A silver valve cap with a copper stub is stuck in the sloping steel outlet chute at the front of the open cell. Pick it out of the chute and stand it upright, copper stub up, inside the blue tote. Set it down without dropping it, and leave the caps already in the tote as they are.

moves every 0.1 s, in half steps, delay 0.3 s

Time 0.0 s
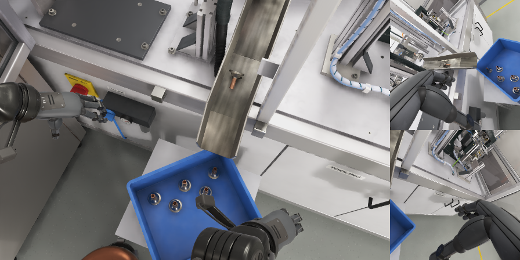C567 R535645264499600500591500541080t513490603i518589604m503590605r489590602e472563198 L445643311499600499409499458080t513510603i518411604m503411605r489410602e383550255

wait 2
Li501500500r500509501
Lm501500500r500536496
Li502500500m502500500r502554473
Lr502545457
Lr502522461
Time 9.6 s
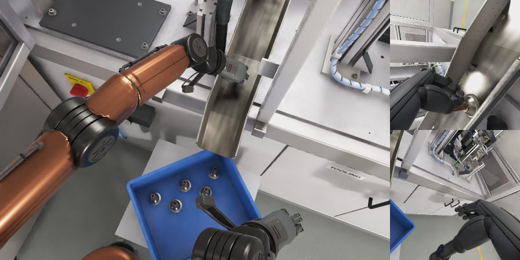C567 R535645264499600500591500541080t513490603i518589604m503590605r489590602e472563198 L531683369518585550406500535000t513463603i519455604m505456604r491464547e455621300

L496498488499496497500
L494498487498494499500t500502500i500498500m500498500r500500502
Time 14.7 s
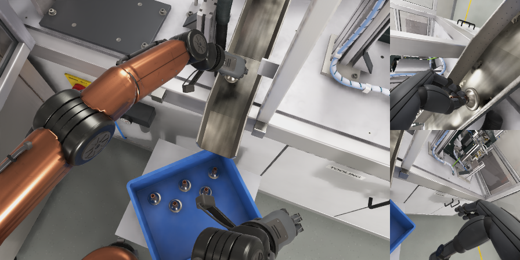C567 R535645264499600500591501541080t513490603i518589604m503590605r489590602e472563198 L529679368510588547402500522001t514467604i519457604m505449606r492464547e455612298

hold
hold
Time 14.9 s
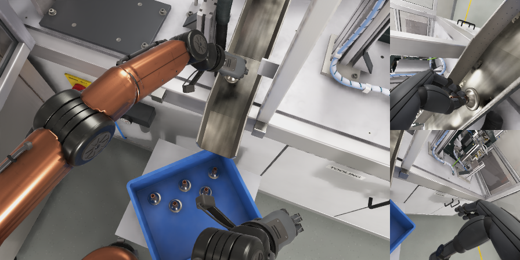C567 R535645264499600500591501541080t513490603i518589604m503590605r489590602e472563198 L529679368510588547402500522001t514467604i519457604m505449606r492464547e455612298

hold
L493490480498500499500
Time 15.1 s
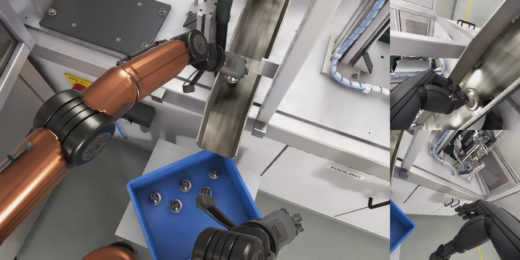C567 R535645264499600500591501541080t513490603i518589604m503590605r489590602e472563198 L529679368510588547402500522001t514467604i519457604m505449606r492464547e455612298

L484482458496500500500
L479480430493502502500
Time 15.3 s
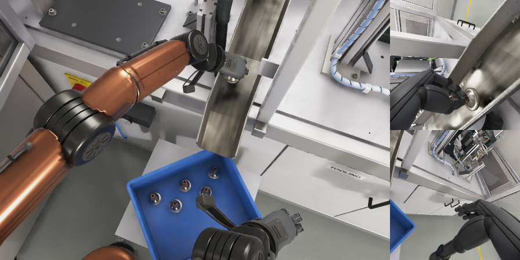C567 R535645264499600500591501541080t513490603i518589604m503590605r489590602e472563198 L529679368510588547402500522001t514467604i519457604m505449606r492464547e455612298

L476488410490502503500
L478494400489502502500
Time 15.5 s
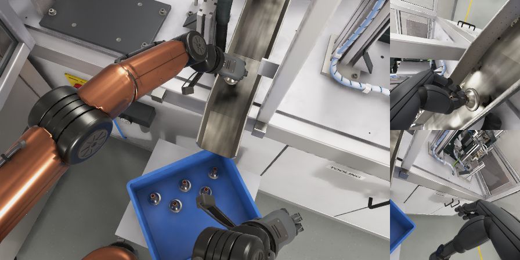C567 R535645264499600500591501541080t513490603i518589604m503590605r489590602e472563198 L528678365510588546402500522001t513467604i519457604m505449606r492464547e455609297

L477500397490504503500e471434481
L477504395490504503500e470446484
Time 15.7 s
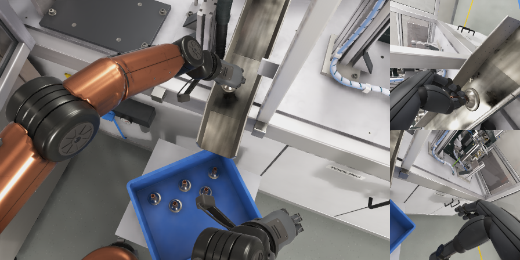C567 R535645264499600500591501541080t513490603i518589604m503590605r489590602e472563198 L525676357510590543403500522001t513467604i519457604m505449606r492464547e453599296

L477506397490504503500e467456492
L478508400490504503500
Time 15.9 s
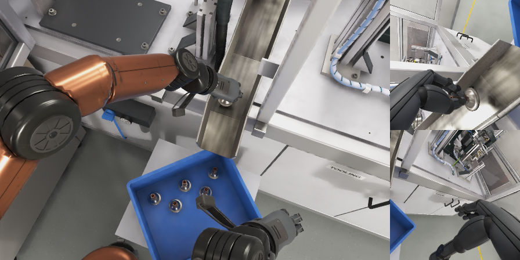C567 R535645264499600500591501541080t513490603i518589604m503590605r489590602e472563198 L523676345510591539403500523001t513467604i519457604m505449606r492464547e449590294

L484514402490502503500
L492524418493502502500
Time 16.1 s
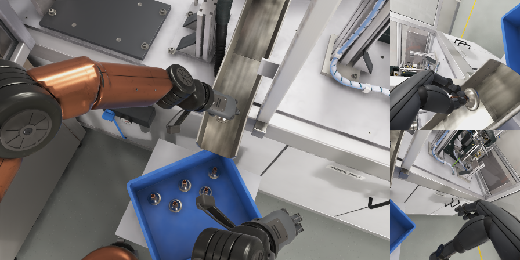C567 R535645264499600500591501541080t513490603i518589604m503590605r489590602e472563198 L520676334510593536403500525001t513467604i519457604m505449606r492464547e446584292

L498528437495504502500
L499528446496504500500
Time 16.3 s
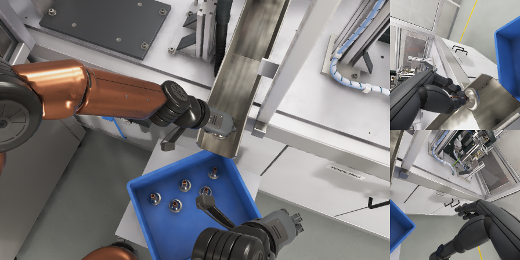C567 R535645264499600500591501541080t513490603i518589604m503590605r489590602e472563198 L518677322509594533403500526001t513467604i519457604m505449606r492464547e441580292

L507536441496504500500
L517554438498504499500
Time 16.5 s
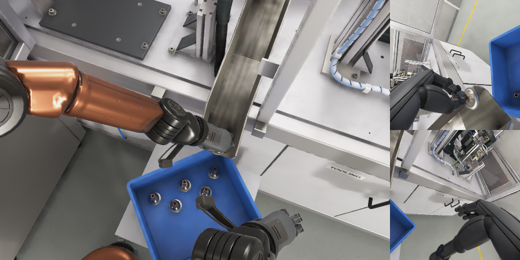C567 R535645264499600500591501541080t513490603i518589604m503590605r489590602e472563198 L517680314508595531404500527001t513467604i519457604m505449606r492464547e436582296

L525570433
L528578436500504500500t497492497m500508496
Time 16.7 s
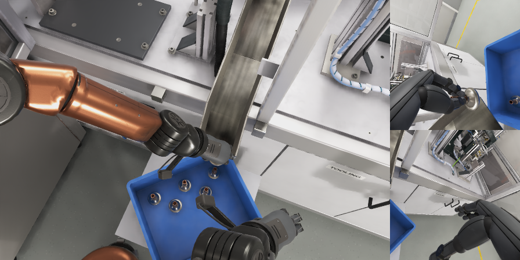C567 R535645264499600500591501541080t513490603i518589604m503590605r489590602e472563198 L517684308508595529404500528001t513467604i519457604m505449606r492464547e433587302

L526580442500506500500
L522584446e529598507
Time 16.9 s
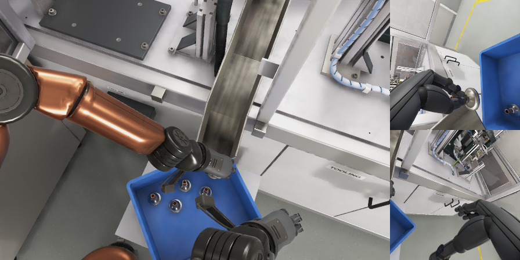C567 R535645264499600500591500541080t513490603i518589604m503590605r489590602e472563198 L520691300509595529405500530001t513467604i519457604m505449606r492464547e433595306

L517586460501504498500e523596502
L512586473e520588499
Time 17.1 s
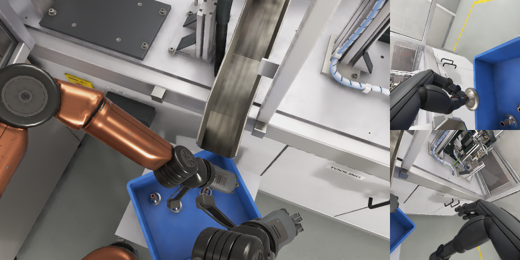C567 R535645264499600500591500541080t513490603i518589604m503590605r489590602e472563198 L523700294509595529405500532001t513467604i519457604m505449606r492464547e436605308

L507584481500502500500e513584494
L504582491e507578492
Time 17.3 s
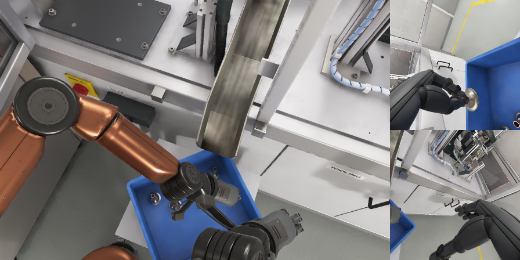C567 R535645264499600500591500541080t513490603i518589604m503590605r489590602e472563198 L525709288510595528406500533001t513467604i519458604m506449606r492464547e440616309

L500586496e504578489
L500584500e501576485
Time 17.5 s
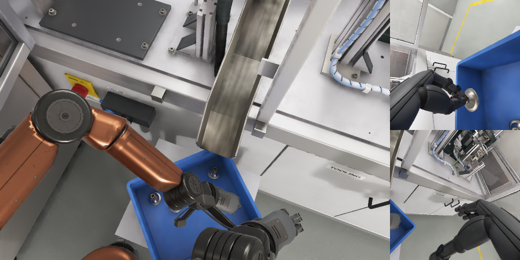C567 R535644264499600500591500541080t513490603i518589604m503590605r489590602e472564197 L526719285511595528406500534001t513467604i519458604m506449606r492464547e442626308

L500572500e502566484
L498554499500502500500e499548487
